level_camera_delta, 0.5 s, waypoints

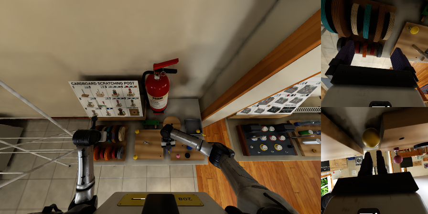R 58 851 -9, 8 73 -68, 99 -1 10, 14. L -347 684 72, -1 99 14, 100 0 1, 94. Base. Head 0 69. Camera 873, 0 93 36, 100 0 0

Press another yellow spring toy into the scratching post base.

R497510499501499501500 L500500500 B500500500
